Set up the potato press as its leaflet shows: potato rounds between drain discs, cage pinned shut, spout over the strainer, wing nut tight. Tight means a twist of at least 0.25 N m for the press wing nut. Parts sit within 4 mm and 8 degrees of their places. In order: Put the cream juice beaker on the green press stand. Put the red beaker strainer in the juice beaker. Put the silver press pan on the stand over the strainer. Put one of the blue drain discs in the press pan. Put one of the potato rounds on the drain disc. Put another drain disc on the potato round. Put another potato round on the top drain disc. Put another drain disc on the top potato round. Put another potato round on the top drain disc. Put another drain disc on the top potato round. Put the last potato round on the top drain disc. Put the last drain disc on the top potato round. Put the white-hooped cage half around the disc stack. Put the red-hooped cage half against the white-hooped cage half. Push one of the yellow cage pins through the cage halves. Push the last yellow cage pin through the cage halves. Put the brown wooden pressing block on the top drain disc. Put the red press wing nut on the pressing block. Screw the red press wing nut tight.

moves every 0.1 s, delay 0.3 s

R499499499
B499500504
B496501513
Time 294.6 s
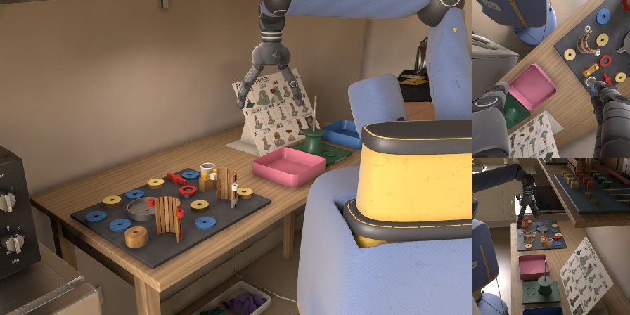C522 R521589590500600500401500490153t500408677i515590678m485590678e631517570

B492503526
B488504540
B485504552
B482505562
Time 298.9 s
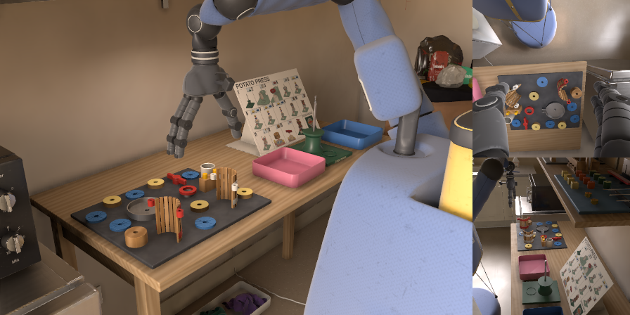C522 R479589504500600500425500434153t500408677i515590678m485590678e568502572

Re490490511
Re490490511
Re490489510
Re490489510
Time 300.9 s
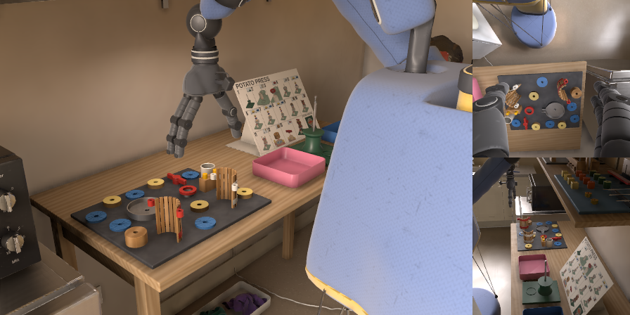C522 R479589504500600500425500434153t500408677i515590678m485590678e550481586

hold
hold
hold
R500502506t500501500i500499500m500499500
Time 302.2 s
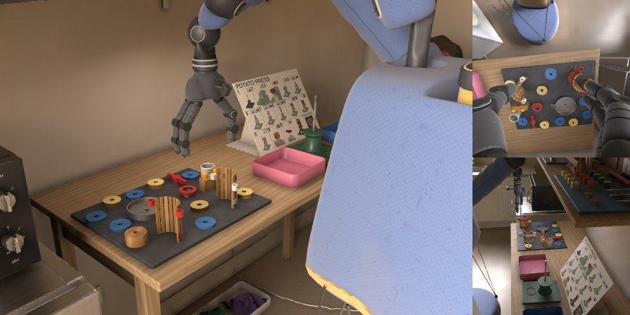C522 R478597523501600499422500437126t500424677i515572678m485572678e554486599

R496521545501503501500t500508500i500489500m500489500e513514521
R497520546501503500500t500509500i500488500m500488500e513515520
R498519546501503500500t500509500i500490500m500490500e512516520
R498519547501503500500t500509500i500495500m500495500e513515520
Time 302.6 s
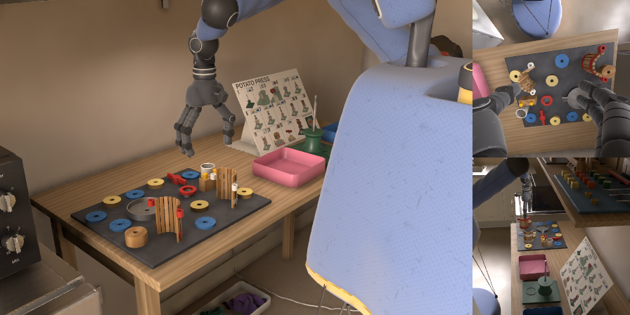C522 R476606543501600499420500440105t500432677i515559678m485559678e559492609

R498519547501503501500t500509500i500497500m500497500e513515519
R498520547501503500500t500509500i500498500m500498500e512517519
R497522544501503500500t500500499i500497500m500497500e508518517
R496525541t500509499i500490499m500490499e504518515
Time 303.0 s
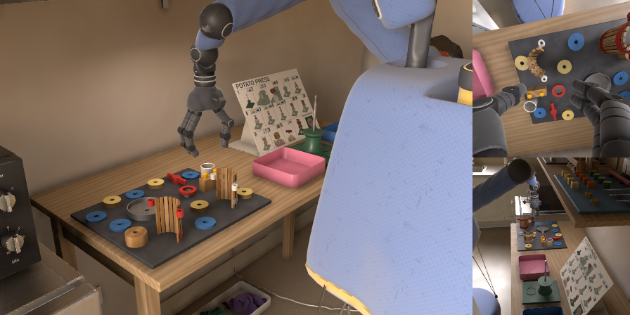C522 R474615563501600499417500444083t500442677i515547678m485547678e565498617

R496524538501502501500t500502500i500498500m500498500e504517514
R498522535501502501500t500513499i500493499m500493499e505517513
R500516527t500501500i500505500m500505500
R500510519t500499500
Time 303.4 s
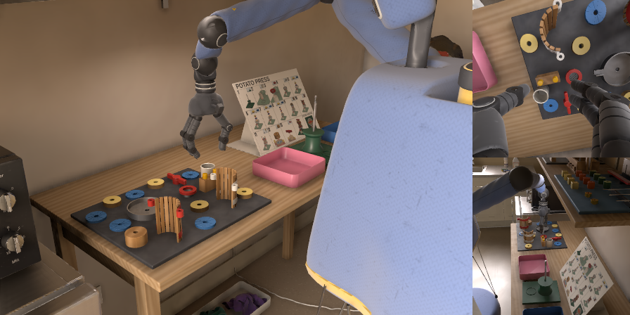C522 R473625582501600499415501447073t500449676i515544678m485544678e568505624

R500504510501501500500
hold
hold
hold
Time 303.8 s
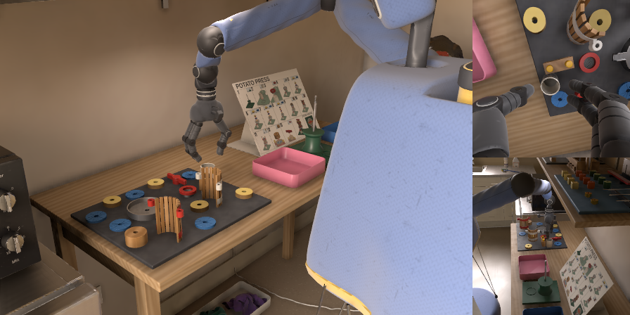C522 R473633595500600499414500448066t500455676i515543678m485543678e570511629

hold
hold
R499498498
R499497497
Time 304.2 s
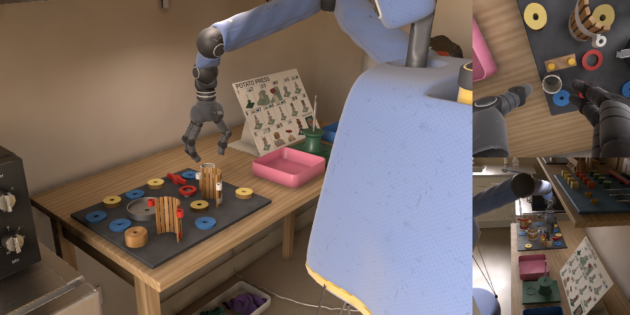C522 R473633596501600500414501449070t500453676i515545678m485545678e570511629

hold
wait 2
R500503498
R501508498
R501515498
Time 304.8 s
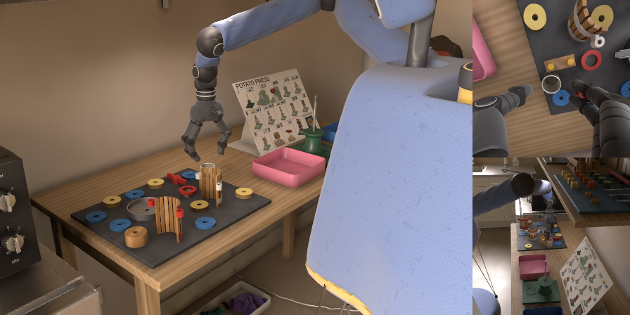C522 R472633595501600500414501449070t500453676i515545678m485545678e570511628

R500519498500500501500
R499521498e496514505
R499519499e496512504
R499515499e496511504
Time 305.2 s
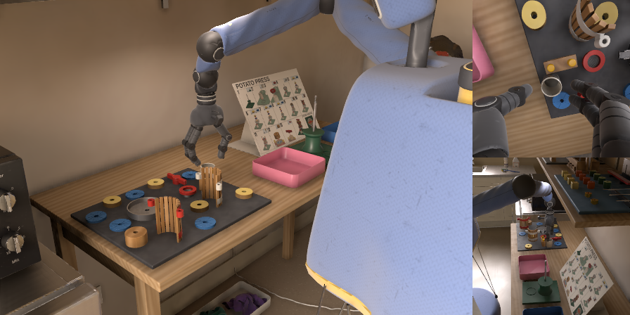C522 R473637595501600500414501449070t500453676i515545678m485545678e569513629

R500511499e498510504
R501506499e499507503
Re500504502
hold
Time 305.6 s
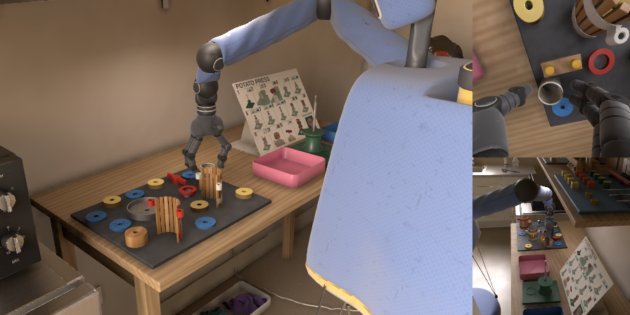C522 R472645595500600500414500449070t500453676i515545678m485545678e567517631

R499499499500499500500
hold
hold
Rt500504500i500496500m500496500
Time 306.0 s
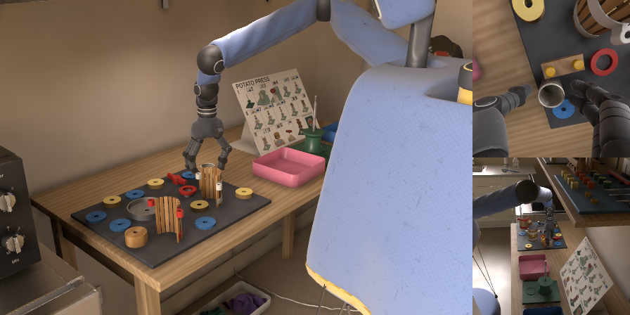C522 R472646595500600500414500449070t500453676i515545678m485545678e567519631

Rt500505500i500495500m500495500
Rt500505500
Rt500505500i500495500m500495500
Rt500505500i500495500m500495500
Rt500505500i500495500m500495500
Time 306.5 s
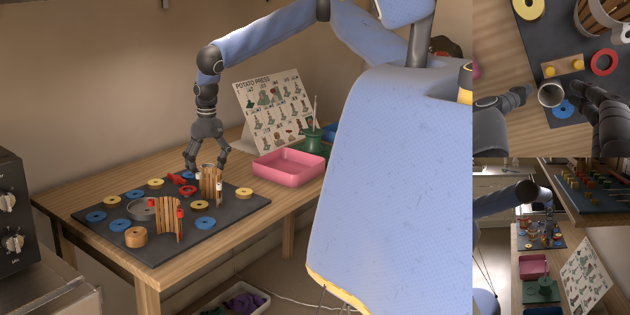C522 R472646595500600500414500448066t500455677i515543678m485543678e567519631

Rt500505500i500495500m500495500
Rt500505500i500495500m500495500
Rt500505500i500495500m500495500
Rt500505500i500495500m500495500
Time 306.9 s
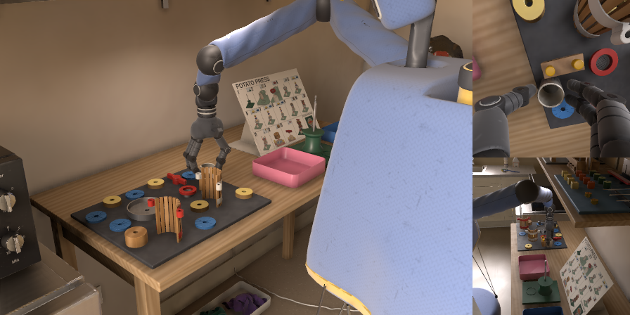C522 R472646595500600500414500448055t500461677i515538678m485538678e567519631

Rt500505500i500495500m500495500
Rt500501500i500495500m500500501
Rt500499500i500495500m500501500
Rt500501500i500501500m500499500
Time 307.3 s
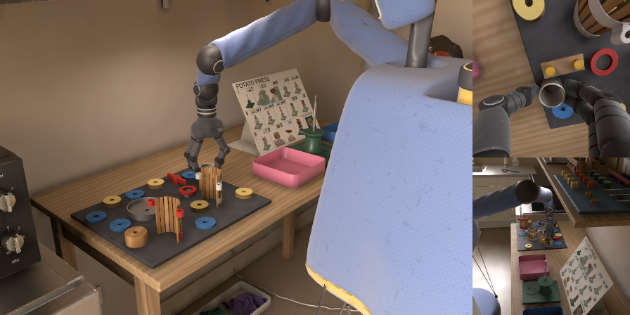C522 R472646595500600500414500448044t500467677i515532678m485532678e567519631

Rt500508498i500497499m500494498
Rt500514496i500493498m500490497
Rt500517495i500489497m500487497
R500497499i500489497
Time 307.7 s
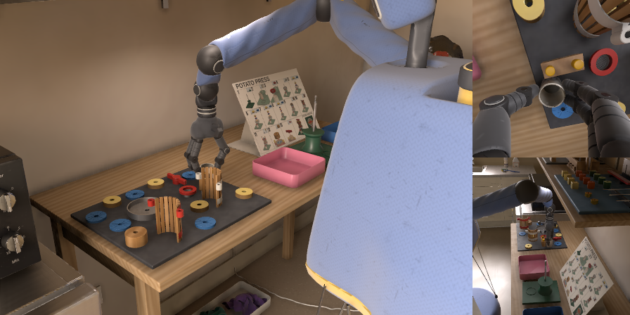C522 R472646595500600500414500448042t500466677i515529678m485533678e567519631

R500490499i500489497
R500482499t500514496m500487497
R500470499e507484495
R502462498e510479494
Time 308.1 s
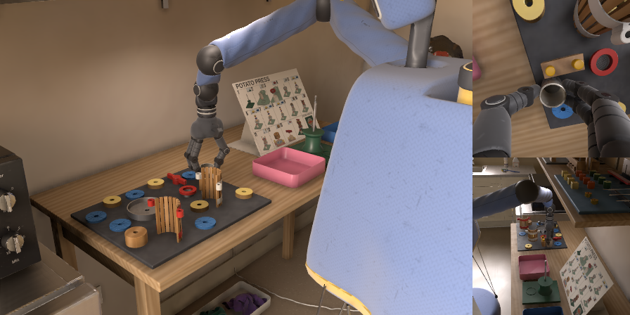C522 R472646595500600500414500448038t500470676i515529678m485531678e567519631

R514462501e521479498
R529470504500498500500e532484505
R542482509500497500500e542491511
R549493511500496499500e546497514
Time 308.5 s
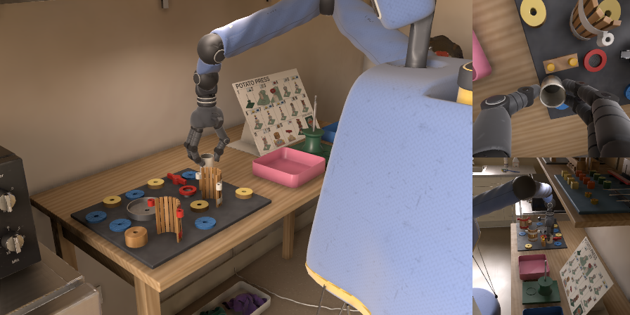C522 R472635595500600500414500448038t500470676i515529678m485531678e570512630

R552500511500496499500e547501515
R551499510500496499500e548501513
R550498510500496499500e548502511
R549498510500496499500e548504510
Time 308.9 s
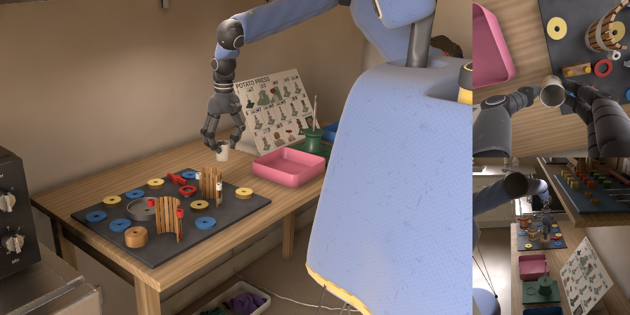C522 R488627599499600500416499445038t500470676i515529678m485531678e587507633

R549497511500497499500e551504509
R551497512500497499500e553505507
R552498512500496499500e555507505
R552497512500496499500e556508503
